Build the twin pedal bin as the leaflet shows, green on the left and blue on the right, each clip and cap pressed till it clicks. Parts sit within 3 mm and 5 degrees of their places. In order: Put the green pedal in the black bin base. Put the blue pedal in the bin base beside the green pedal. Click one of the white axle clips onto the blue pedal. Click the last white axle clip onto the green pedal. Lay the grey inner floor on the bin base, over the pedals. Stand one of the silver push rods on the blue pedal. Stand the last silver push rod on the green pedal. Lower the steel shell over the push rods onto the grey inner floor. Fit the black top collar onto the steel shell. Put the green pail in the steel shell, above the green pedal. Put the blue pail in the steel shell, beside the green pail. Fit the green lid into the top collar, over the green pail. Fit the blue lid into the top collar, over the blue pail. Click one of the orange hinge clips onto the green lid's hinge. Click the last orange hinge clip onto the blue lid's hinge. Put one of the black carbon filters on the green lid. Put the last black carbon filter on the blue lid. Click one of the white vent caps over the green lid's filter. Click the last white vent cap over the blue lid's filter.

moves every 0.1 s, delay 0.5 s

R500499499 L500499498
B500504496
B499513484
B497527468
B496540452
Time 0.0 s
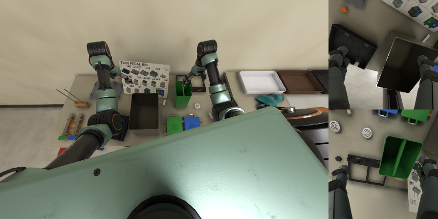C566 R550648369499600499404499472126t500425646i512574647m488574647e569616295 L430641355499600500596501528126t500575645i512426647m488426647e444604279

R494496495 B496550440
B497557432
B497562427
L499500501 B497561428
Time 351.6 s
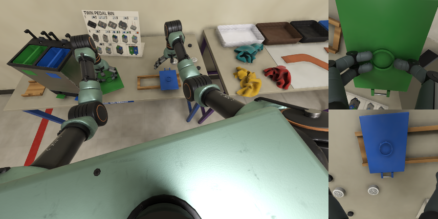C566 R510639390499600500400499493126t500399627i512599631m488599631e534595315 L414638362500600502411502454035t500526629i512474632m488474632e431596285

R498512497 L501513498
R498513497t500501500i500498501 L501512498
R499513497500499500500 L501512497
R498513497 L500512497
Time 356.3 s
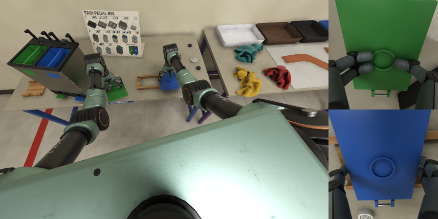C566 R508666388499600500400499490126t500426644i512572646m488571645e534599312 L414659361500600502411502454035t500527630i512475631m488475631e431600281

Ri500484502
Rt500521506
Lt500490495i500507498m500508497
hold
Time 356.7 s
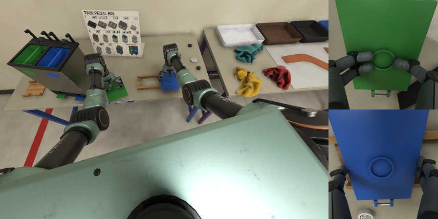C566 R508666388499600500400499490126t500424645i512569647m488569647e534599312 L414659361500600502411502454035t500527630i512475631m488475631e431600281

hold
R500497499
R500495499
R500493499
R501491498
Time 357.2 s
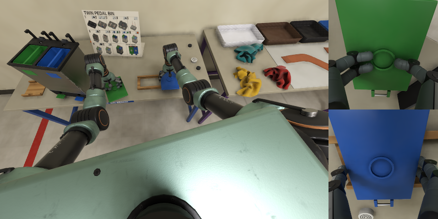C566 R509665388500600500400500490126t500424645i512569646m488568646e534599312 L414659361501600502411502454035t500527630i512475631m488475631e431600281

hold
R500496498
hold
hold
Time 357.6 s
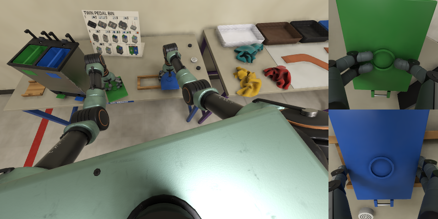C566 R508665388500600500400500490126t500424645i512569646m488568646e534599312 L414659361500600502411502454035t500527630i512475631m488475631e431600281

hold
R501495498
R500491498
R500486498
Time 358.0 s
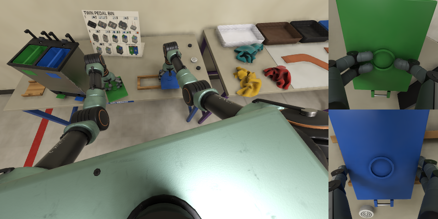C566 R508663388499600500400499490126t500424645i512569646m488568646e534599312 L414659361500600502411502454035t500527630i512475631m488475631e431600281

R500483499
R501480499
R501478501
R499478502
R498478503500501499500
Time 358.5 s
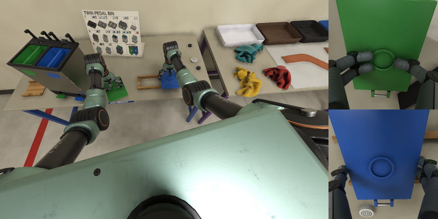C566 R508662388499600500400499490126t500424645i512569646m488568646e534600311 L414659360500600502411502454035t500527630i512475631m488475631e431600281

R497479503
R497479503
R498479502
R499479503500501499500
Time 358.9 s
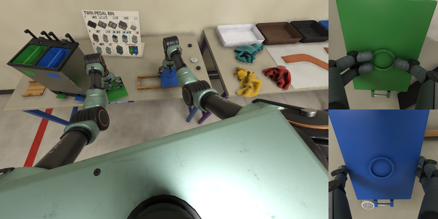C566 R508653389499600500401499490126t500424645i512569646m488568646e534599312 L414659360500600502411502454035t500527630i512475631m488475631e431600281

R499481502
R499484501
R500489500
R501492500
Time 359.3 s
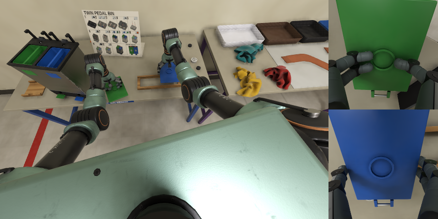C566 R507645390500600500400500491126t500424645i512569646m488568646e532595314 L414660360500600502411502454035t500527630i512475631m488475631e431600281

R501495500
R501497499
hold
hold
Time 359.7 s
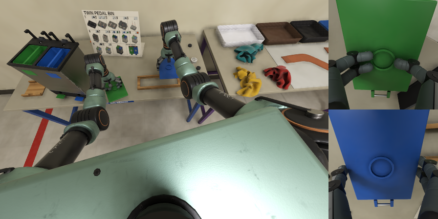C566 R507639392501600500400501492126t500424645i512569646m488568646e531592316 L414659360500600502411502454035t500527630i512475631m488475631e431600281

hold
hold
B500500499
B500500497
